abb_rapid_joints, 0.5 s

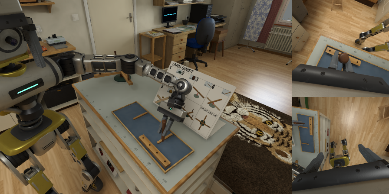R joints 152 16 -115 61 -36 115 -136, 386 -115 530, 0 0 -100, 0 -100 0, 110. L joints 89 37 -97 48 -49 86 85, 560 228 149, -12 -59 -80, -98 21 0, 14. Torso joints 417. Base. Camera 742 -223 661, -41 71 -57, 87 50 0
T_ROB_R: MoveAbsJ [151.8,15.7,-115.3,61.4,-35.6,114.7,-135.6], vmax, fine, tool0;
T_ROB_R: g_MoveTo 110.0;
T_ROB_L: MoveAbsJ [88.9,36.7,-96.5,47.6,-48.9,86.0,85.1], vmax, fine, tool0;
T_ROB_L: g_MoveTo 13.9;
Set_torso [417.3];
Set_base [0.0,0.0,0.0];

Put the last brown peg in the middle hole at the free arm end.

T_ROB_L: MoveAbsJ [89.5,46.3,-97.1,50.7,-52.8,101.6,62.7], vmax, fine, tool0;
T_ROB_L: g_MoveTo 0.0;
